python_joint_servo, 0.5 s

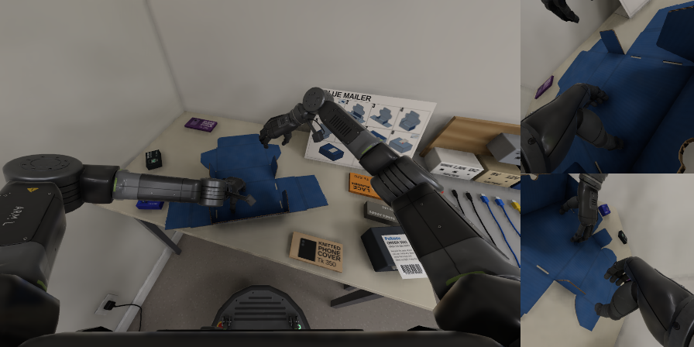R joints 69 18 -56 58 87 -71 -78, 613 -58 951, 34 6 -94, -16 99 0, 52, tips 15 13 124, 21 80 126, 4 81 125, -12 80 122, -27 83 109. L joints 78 35 -111 109 28 -56 84, 451 84 816, 1 0 -100, -96 28 -1, 84, tips 15 3 124, 21 -96 125, 4 -96 125, -12 -96 122, -28 -97 106. Torso joints 322. Base. Head 0 49. Camera 78 0 1409, 65 0 -76, 0 -100 0
right.servo_j([1.211, 0.317, -0.972, 1.020, 1.519, -1.232, -1.355])
right.gripper.move(0.052)
right.move_thumb(0.015, 0.013, 0.124)
right.move_index(0.021, 0.080, 0.126)
right.move_middle(0.004, 0.081, 0.125)
right.move_ring(-0.012, 0.080, 0.122)
right.move_little(-0.027, 0.083, 0.109)
left.servo_j([1.367, 0.615, -1.938, 1.902, 0.490, -0.984, 1.467])
left.gripper.move(0.084)
left.move_thumb(0.015, 0.003, 0.124)
left.move_index(0.021, -0.096, 0.125)
left.move_middle(0.004, -0.096, 0.125)
left.move_ring(-0.012, -0.096, 0.122)
left.move_little(-0.028, -0.097, 0.106)
torso.move(0.322)
base.move(0.000, 0.000, 0.000)
head.move(-0.002, 0.849)

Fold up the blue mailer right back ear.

right.servo_j([1.147, 0.293, -0.972, 0.960, 1.503, -1.177, -1.430])
right.gripper.move(0.046)
right.move_thumb(0.015, 0.016, 0.124)
right.move_index(0.021, 0.077, 0.125)
right.move_middle(0.004, 0.078, 0.125)
right.move_ring(-0.013, 0.078, 0.122)
right.move_little(-0.027, 0.080, 0.109)
left.servo_j([1.339, 0.609, -1.945, 1.883, 0.460, -0.976, 1.485])
left.gripper.move(0.069)
left.move_thumb(0.020, -0.012, 0.126)
left.move_middle(0.004, -0.094, 0.127)
head.move(0.000, 0.848)
